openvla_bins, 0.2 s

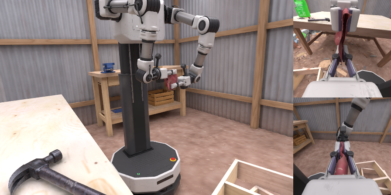R 153 -148 1009, 76 -18 63, 65 12 -75, 8. L 145 -66 1016, -74 32 -59, -65 -13 75, 2. Camera 1035, -6 -97 -22

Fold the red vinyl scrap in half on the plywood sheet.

122 130 123 128 128 128 95 128 128 128 128 128 128 2
